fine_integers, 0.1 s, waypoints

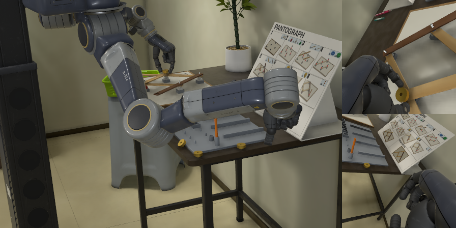R 359 -522 134, 6 30 -95, 70 67 26, 16, tips 18 25 107, 17 68 108, 6 43 74, -10 40 66, -22 39 60. L 537 429 66, 0 0 -100, -68 73 0, 15, tips 13 -27 125, 18 -69 126, 6 -44 69, -10 -41 62, -22 -41 56. Base. Camera -366 -1539 629, 40 86 -33, 90 -44 -6
35939,-52185,13391,-11663,-28134,-4704,1574,1763,2499,10668,1734,6831,10829,574,4316,7430,-983,3975,6558,-2169,3857,6003,53681,42854,6592,-11471,29219,9,1513,1297,-2673,12463,1817,-6931,12570,631,-4442,6928,-1021,-4148,6165,-2152,-4090,5565,0,0,0

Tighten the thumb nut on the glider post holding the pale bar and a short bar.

35958,-52253,13337,-11662,-28134,-4705,1615,1758,2394,10669,1731,6828,10823,571,4318,7442,-991,3994,6388,-2157,3983,5869,53686,42856,6592,-11471,29220,7,0,1710,-3887,12248,1640,-5608,12354,629,-4442,6939,-1025,-4144,6165,-2184,-4096,5478,-11,-54,-3
